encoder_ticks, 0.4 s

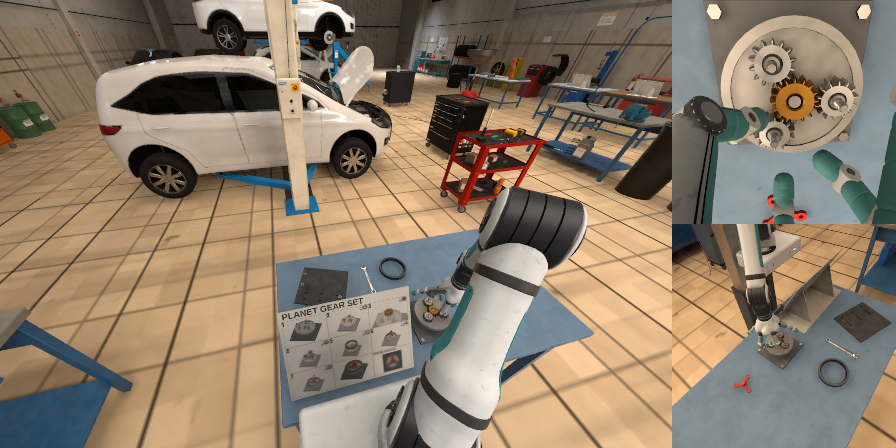R joints 47 31 116 4 31 3, 389 -342 105, 5 1 -100, 58 -81 2, 50, tips 0 -33 147, 111 -36 130, 19 26 147, -19 27 146, -110 -36 131. Torso joints 805. Base. Camera 24 165 883, 76 -18 -63, -23 -97 0
2587,2400,3371,2099,2403,2082,50,0,-33,147,111,-36,130,19,26,147,-19,27,146,-110,-36,131,805,0,0,2048

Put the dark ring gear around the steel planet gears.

2531,2428,3309,2088,2439,2111,61,0,-39,147,112,-36,130,23,31,147,-23,31,146,-113,-37,128,805,0,0,2048
